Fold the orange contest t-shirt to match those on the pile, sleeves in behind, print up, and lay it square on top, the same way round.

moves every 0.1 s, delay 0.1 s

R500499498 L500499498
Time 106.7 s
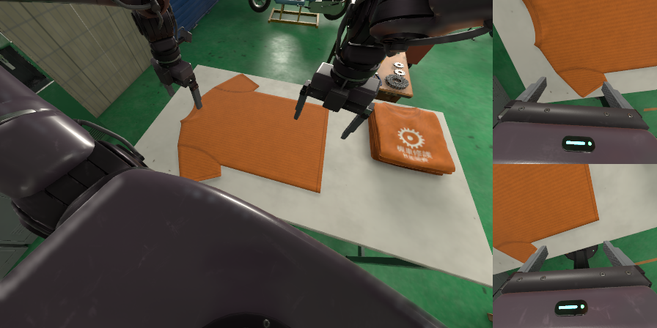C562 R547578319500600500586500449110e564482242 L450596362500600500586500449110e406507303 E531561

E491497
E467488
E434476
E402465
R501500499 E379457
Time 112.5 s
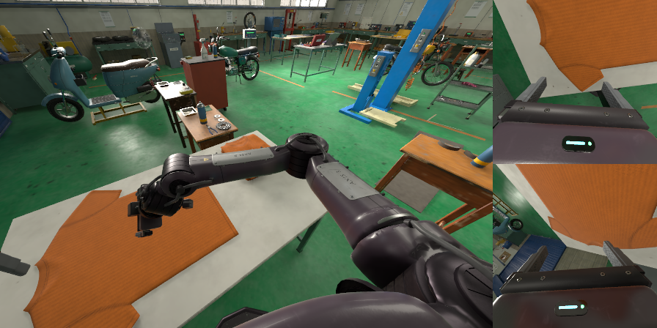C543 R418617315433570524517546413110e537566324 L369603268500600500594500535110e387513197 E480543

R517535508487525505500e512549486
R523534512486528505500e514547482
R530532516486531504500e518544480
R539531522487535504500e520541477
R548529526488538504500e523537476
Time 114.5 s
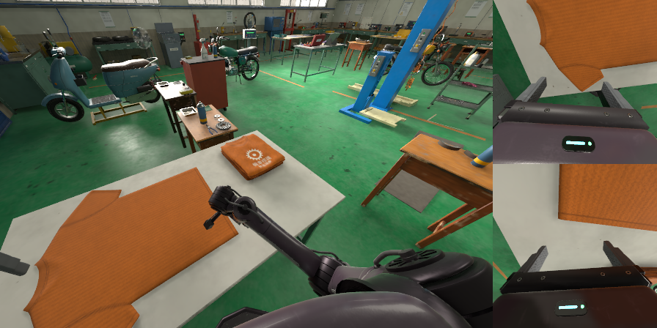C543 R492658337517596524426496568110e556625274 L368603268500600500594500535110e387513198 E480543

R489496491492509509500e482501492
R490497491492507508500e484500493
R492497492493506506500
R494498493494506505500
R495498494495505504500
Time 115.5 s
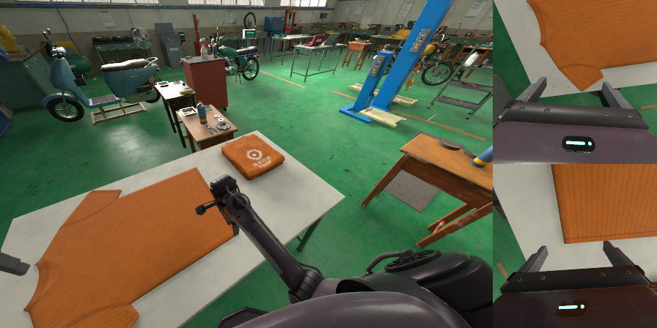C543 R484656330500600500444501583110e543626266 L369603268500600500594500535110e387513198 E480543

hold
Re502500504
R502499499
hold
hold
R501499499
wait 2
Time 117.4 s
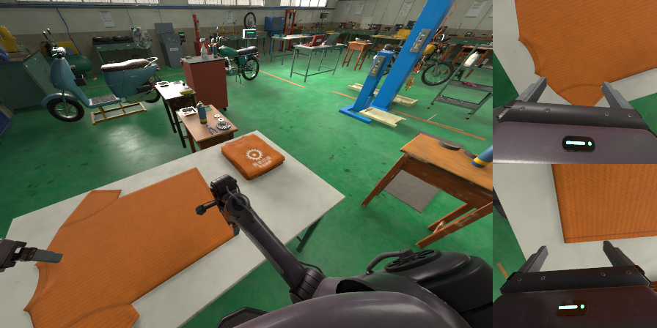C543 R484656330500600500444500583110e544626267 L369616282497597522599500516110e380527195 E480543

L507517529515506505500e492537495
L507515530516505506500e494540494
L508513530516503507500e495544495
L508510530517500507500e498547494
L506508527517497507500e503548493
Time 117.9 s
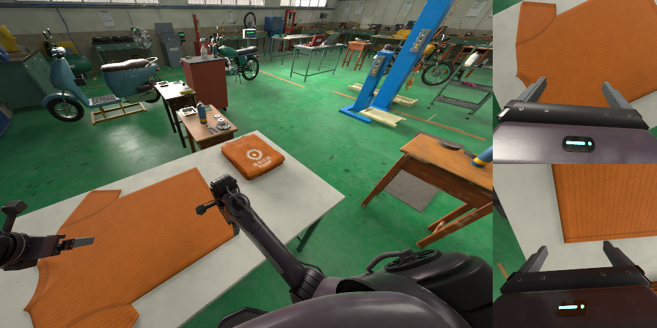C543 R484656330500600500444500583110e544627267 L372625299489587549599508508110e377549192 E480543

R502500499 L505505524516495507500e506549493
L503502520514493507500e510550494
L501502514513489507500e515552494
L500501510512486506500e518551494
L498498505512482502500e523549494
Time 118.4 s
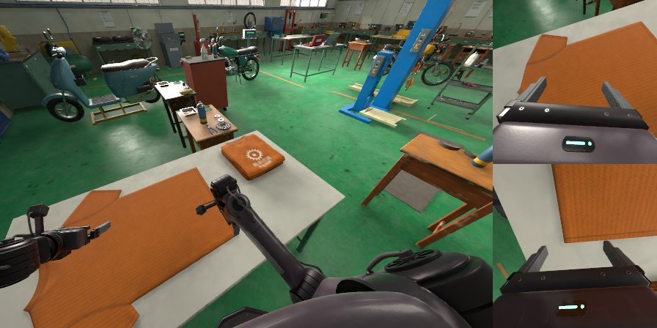C543 R484656330500600500444500583110e544626267 L373628310470568567595517526110e381575188 E480543

L495493500513478498500e527547493
L491493491513474495500e531544491
L487497479512471492500e536541489
L486502468509469490500e538536489
L487508459506468488500e539532491
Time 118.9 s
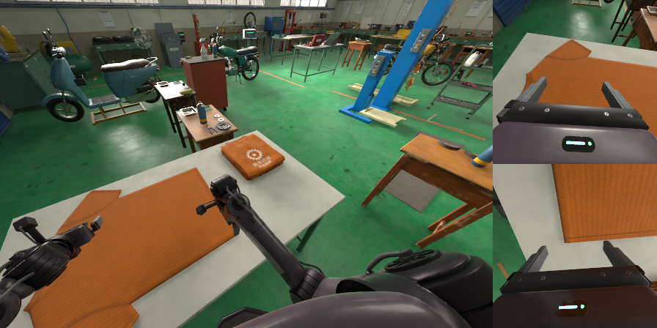C543 R484656330500600500444500583110e544627267 L367626305444558560573499568110e397600183 E480543

L492514453503468486500e540528493
L499519448501469483500e540523494
L505523445500470481500e538518494
L512526445499471481500e537515495
L520527446498473480500e537513497
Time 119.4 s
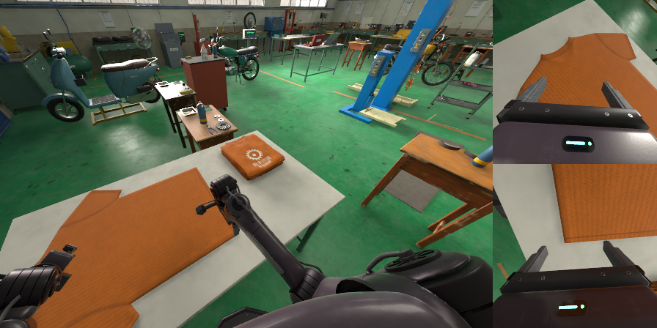C543 R484656330500600500444500583110e543626267 L365637278439575526519482596110e420615179 E480543

L528527450497476478500e535510498
L532523455498478479500e532505498
L534520460498480480500e530503498
L535517466499482481500e527503499
L534514472499484483500e524502500
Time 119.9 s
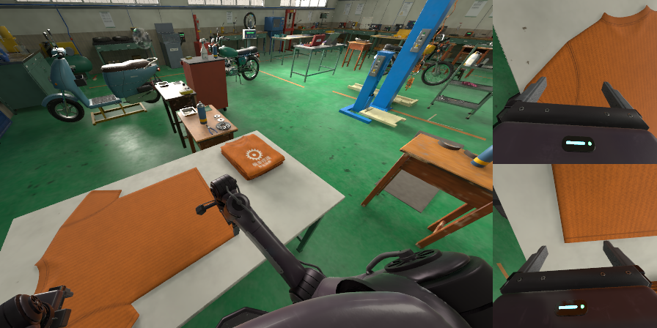C543 R484656330500600500444500583110e543626267 L382650253469595503471487595110e442620177 E480543

L532511477500486484500e521501500
L529507482500488486500
L525505486500491489500
L520503489500493491500
L515502492500495493500
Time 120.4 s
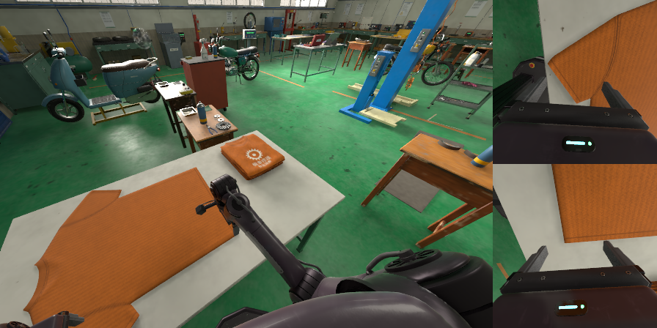C543 R484656330500600500444500583110e543626267 L398655242495600500448498585110e455620177 E480543

L509501496500497496500e502499500
L504500498e498499499
L501499499500499500500e498500500
Le498501500
hold
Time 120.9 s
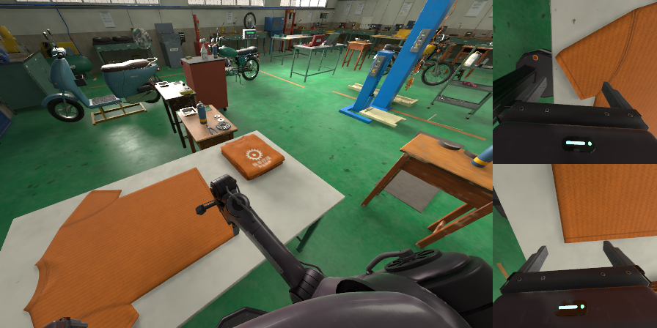C543 R484656330500600500444500583110e543626267 L401656241500600500444500583110e458619177 E480543

hold
hold
hold
L502499499
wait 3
E510501
E534505
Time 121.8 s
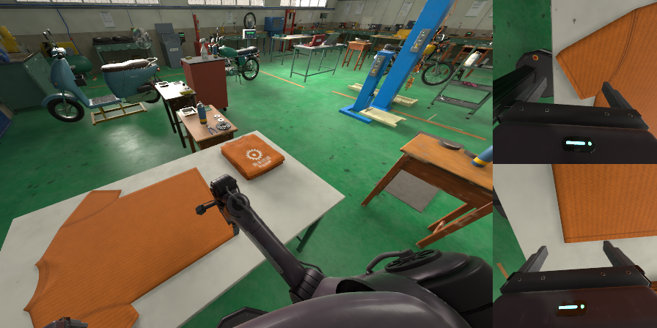C543 R484656330500600500444500583110e543626267 L401656241500600500444500583110e458619177 E480543

E567510
E597514
E614516
E613516
E593513
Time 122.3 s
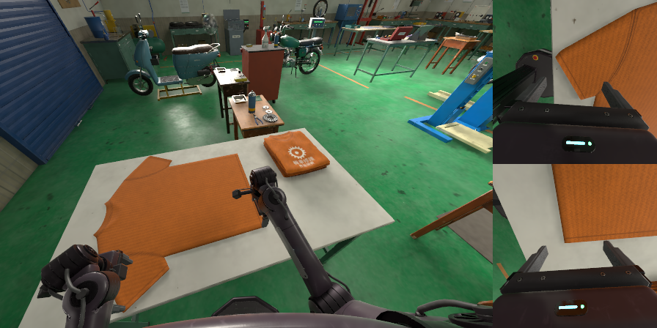C546 R521655331500600500477500597110e554625251 L412655277500600500477500597110e443618197 E501546

E560509
hold
hold
hold
hold
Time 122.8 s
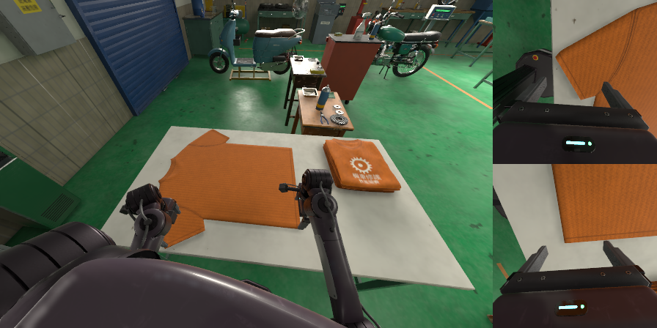C549 R553654320500600500510500599110e559624233 L433654304500600500510500600110e435617219 E520549

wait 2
R500502499501500500492 L500502499500500500492
R500506499501500500478 L500506499500500500478
R501509498 L500509498
R501511498500500500460 L500511498500500500460
R500513499 L500513498
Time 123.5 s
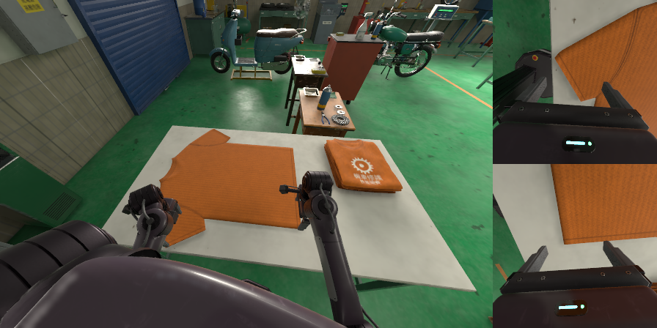C549 R554656319500600500511500599106e559625232 L433656304500600500510500599110e437617219 E520549

R500515498500500500460 L500515499500500500460
R500516498500500500473 L500516499500500500466
R501516499500500500477 L500516499501500500470
R501516499 L500516499
R500515499 L501515499
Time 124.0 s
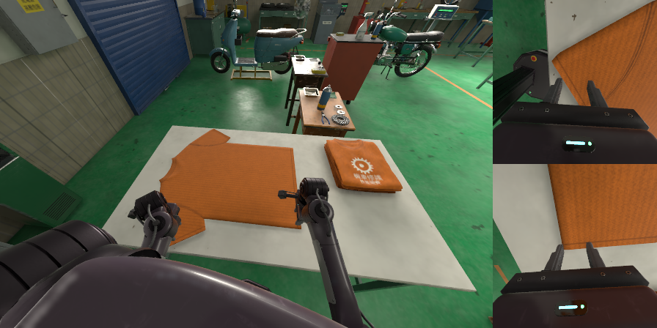C549 R554665319500600500511500599040e558625230 L433665304500600500510500599042e443618218 E520549

R500514499 L501513499
R500512499 L500512499
R500510498 L500509499
R500507499 L500507498
hold
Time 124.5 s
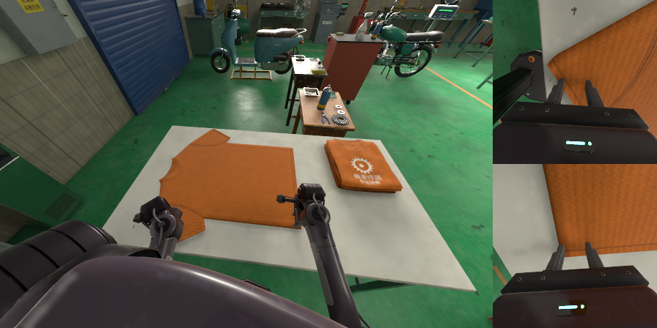C549 R554672319500600500511500599040e557625229 L433672304500600500510500599040e449618218 E520549

L500501499
R500500499
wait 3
R500501499 L500501499
R500502499 L500502499
R500502499 L500503499
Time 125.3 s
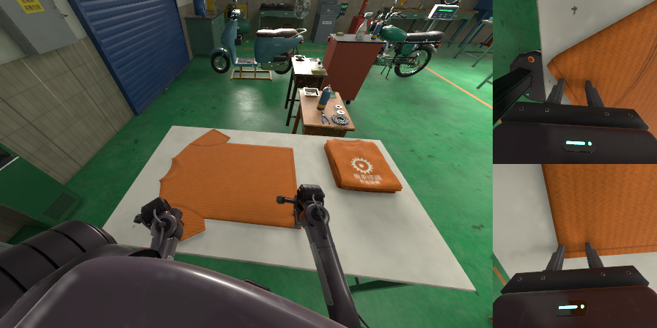C549 R553673319500600500511500599040e557625229 L433673304500600500510500599040e449619219 E520549

R500503499
L500504499
hold
hold
R500502499499500500493 L500503499500500500493
R500502499499500500490 L500502499500500500490
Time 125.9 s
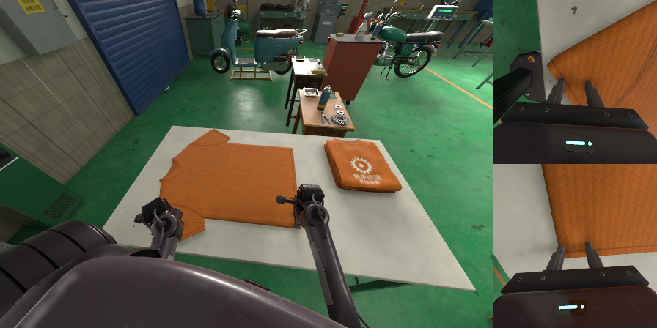C549 R553673320500600500511500599040e557625230 L433673305500600500510500599040e449619219 E520549

R500502501500500500490 L500502501500500500490
R500502502500500500490 L500502502
R501502503 L501502503500500500490
R501502502499500500490 L501502503500500500490
R501502502500500500490 L501502502500500500490
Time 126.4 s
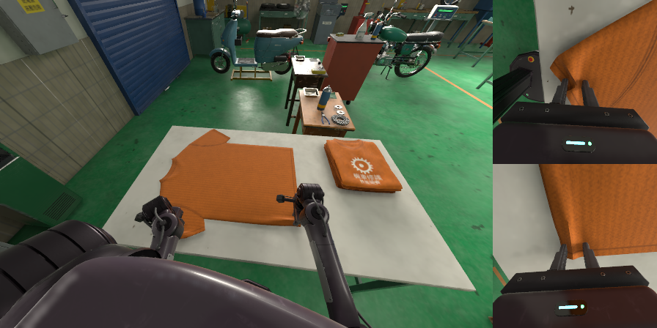C549 R554673321500600500511500599029e557625231 L433673306500600500510500599022e448619220 E520549

R501502502500500500490 L500502502500500500490
R501502502500500500490 L500502502500500500491
R501502503500500500493 L500502503500500500494
R501502504500500500495 L501502504
R501502504 L501502505
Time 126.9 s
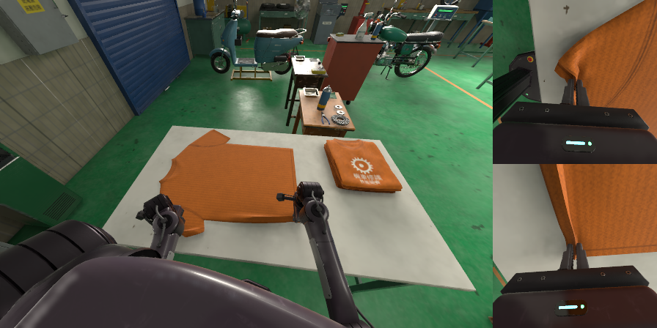C549 R554673323500600500510500599005e557625232 L433673307500600500510500599005e447620222 E520549

hold
R500502501
R500502500500500500490 L500502499500500500490
hold
hold
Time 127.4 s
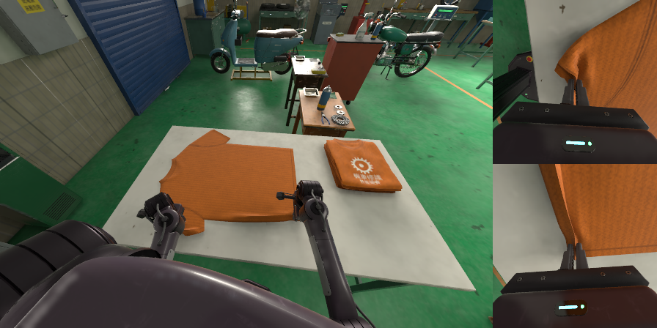C549 R554673324500600500510500599004e557624234 L433673309500600500510500599004e447620223 E520549

hold
R500499499 L500496500501501500500
R500496500 L500489501502501500500
R501494500 L501485501503500500500
R501492500 L501482502503500499500
R501492500 L501481503504500499500
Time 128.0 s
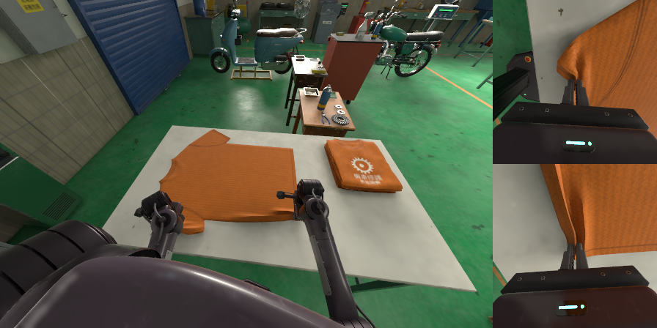C549 R554671323500600500510500599004e557624233 L433668309500600503511497599004e446620221 E520549

R500492501 L501480505504500500500
R500492502 L501478507504500500500
R500492503 L501477509504500499500
R501492503 L501476511505500499500
R501491504 L502476513506500500500
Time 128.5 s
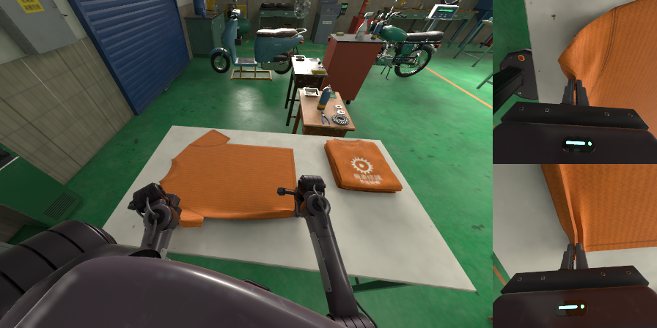C549 R554667325500600500510500599004e557624235 L434657313501599510510489599004e444620222 E520549

R501491505 L503476516506500500500
R501491506 L503476519506500499500
R501492506 L503477523505500499500
R502492507 L503479525504500500500
R502493508 L503481527503500500500
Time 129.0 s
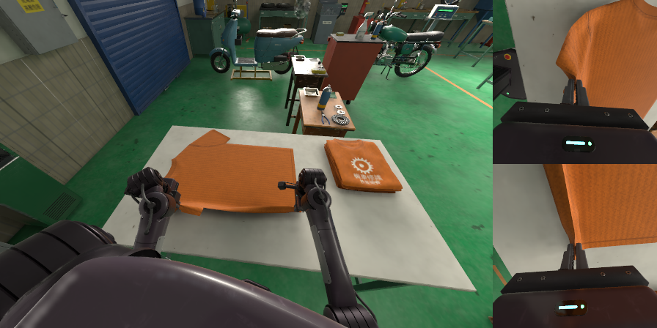C549 R554663329500600500510500599004e557623239 L435644324502598520510479597004e440623231 E520549

R501493508 L504483529502500499500
R501494509 L504486531502500499500
R502495509 L504488532503500500500
R502496510 L505491533
R502498510 L505494534502501500500
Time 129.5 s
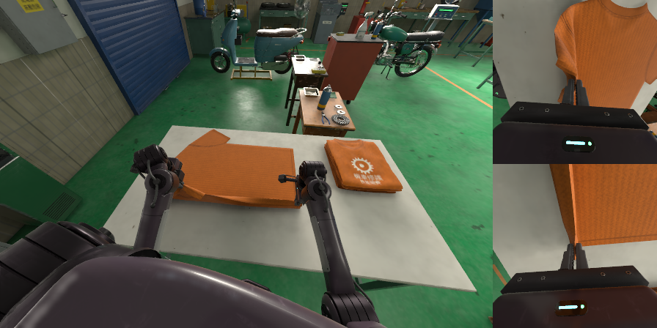C549 R555660334500600500510500599004e557621244 L436636341502597524510476597004e436625249 E520549

R502499510499500500500 L505497535500501500500
R502500509497500501500 L505500534498500500500
R502500509497500501500 L505504533497500500500
R502501509497500500500 L504506532497500501500
R502503508497500500500 L504509530496500501500
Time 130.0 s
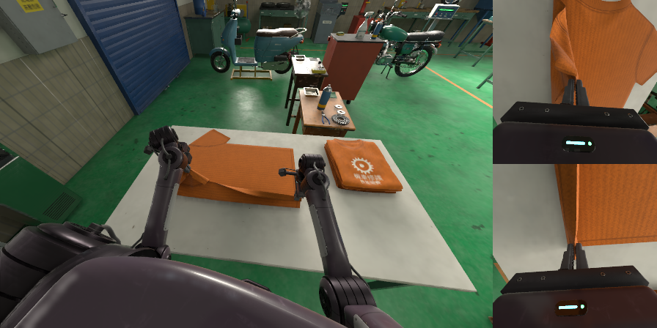C549 R556660340499600496510504599004e557617251 L439637361503598520510480597004e438623269 E520549

R501503507497500500500 L504512528496500500500
R501504506498500500500 L504514526497500500500
R501505505498500501500 L504516523497500501500
R501505504497500501500 L503517520497500501500
R501504504497500500500 L502518518497500501500
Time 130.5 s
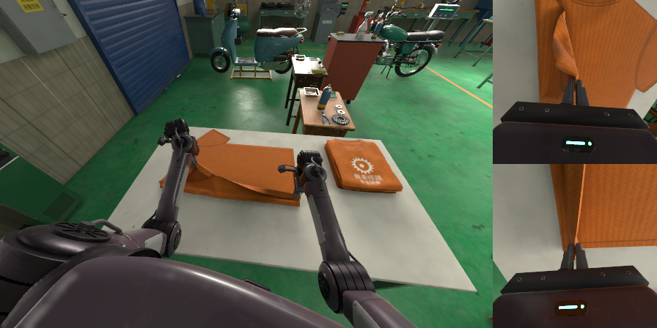C549 R556663344499600491510510599004e556613257 L440645376501599512510488599004e442619284 E520549

R501505503498500500500 L502519515497500500500
R501505502498500500500 L503519512497500500500
R501505501498500500500 L503519509497500501500
R501505501498500501500 L502518508498500501500
R501505500 L501517506498500500500
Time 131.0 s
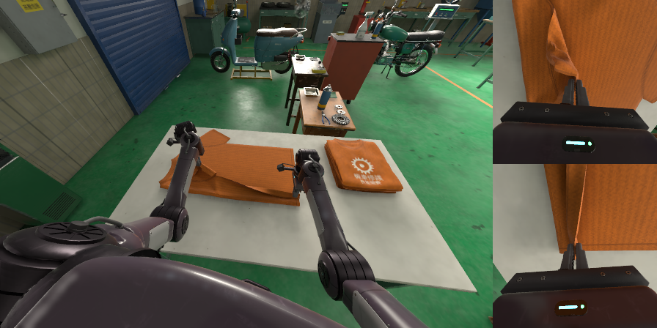C549 R556666346499599486510514598004e556609262 L441657384500600505510495599004e447615292 E520549

R501504500499500500500 L501516504498500500500
R500503499499500500500 L501515502498500500500
R500503499499500500500 L500513501498500500500
R501503498499500500500 L500511500
R501501499499500500500 L501508499499501501500
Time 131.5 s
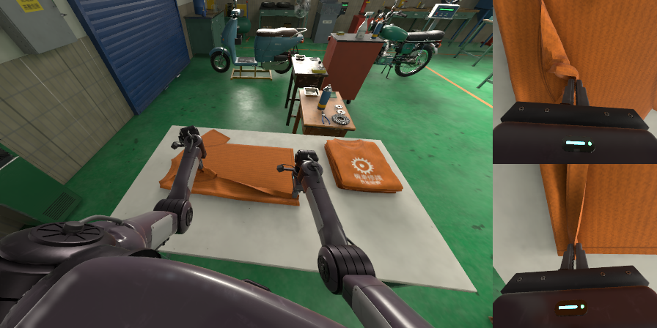C549 R556669347498599484510517598004e556607264 L441666386501600501510499599004e449612296 E520549

R500500499 L501504499
hold
hold
hold
hold
L500492495
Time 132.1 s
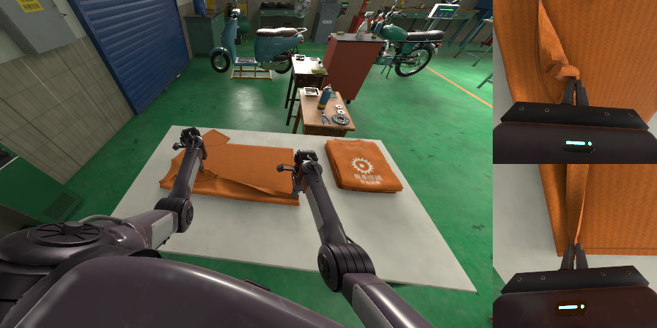C549 R556669347498599483510517598004e556606265 L441668386500600500511500599004e450611297 E520549

L499485491502499500500
L498480487503500500500
L498476483503500499500
L497473480504500499500
L497473478504500500500
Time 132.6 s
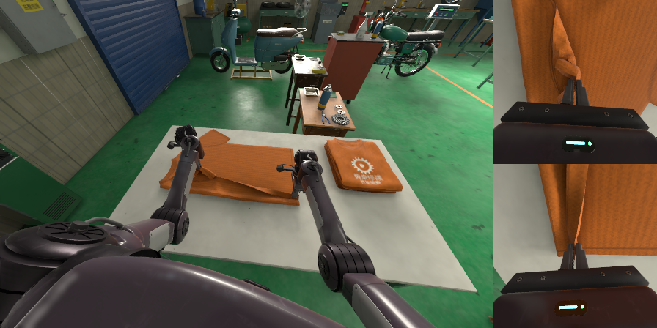C549 R556669347498599483510517598004e556606265 L440658380501600505510495599004e447615291 E520549

R501499498 L497474475504500500500
L496475472505500499500
L495477470505500499500
L495479470504500499500
L495482472504500500500
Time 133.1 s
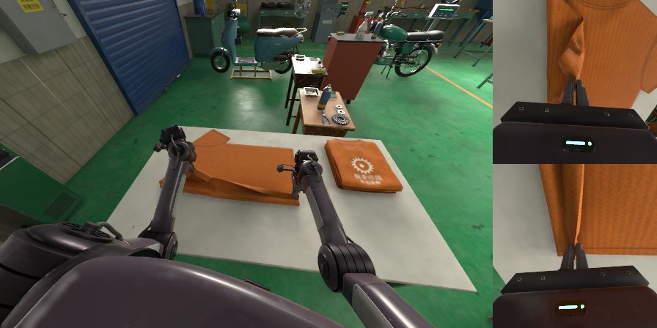C549 R556669347498599483510517598004e556606265 L438645366502599515511485598004e441621277 E520549

L496485474503500500500
L497489478502500500500
L497493483502500500500
L498501492500500500500
L499509500497500500500
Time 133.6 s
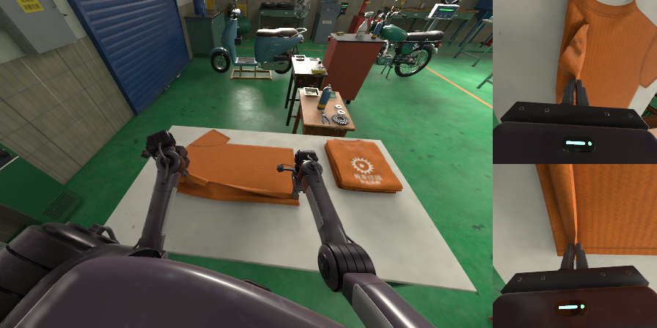C549 R557669347498599483510517598004e556606266 L436639355502598520510480597004e437624266 E520549

L500515505495500500500
L500518508495500501500
L500520509494500501500
L500521511493500501500
L501522514492500501500
